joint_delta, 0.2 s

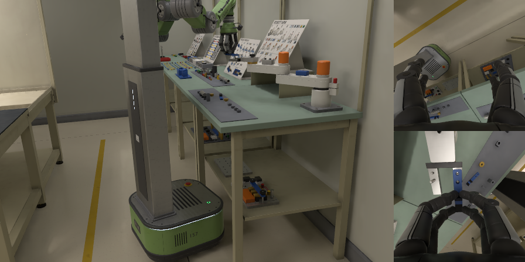R joints -35 -31 84 62 115 154 -47, 376 13 1029, 0 0 -100, -96 -29 0, 0, tips 19 -9 145, 18 8 146, -18 11 147, -18 -14 147. L joints 100 -25 63 80 109 161 -125, 22 539 992, 0 0 -100, 68 73 0, 126, tips 18 74 147, 18 -74 147, -18 -74 147, -18 74 147. Torso joints 815. Base. Camera -643 -1604 1196, 42 85 -30, 89 -46 -4

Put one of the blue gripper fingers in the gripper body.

R499505480511510489510499t500516491i500475485m500472484r500530484 B500500500
